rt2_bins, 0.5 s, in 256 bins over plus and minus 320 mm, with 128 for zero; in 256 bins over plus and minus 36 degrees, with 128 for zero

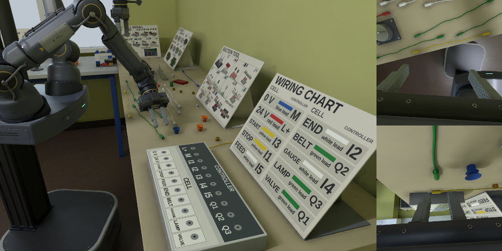R 540 -77 839, 40 -65 -64, 85 52 0, 30. L 301 330 1110, 0 0 -100, 0 -100 0, 110. Base. Camera 717 -1008 1267, -7 90 -42, 100 8 0

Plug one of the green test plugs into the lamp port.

0 128 127 124 128 128 128 185 128 128 128 128 128 128 0 128 128 128
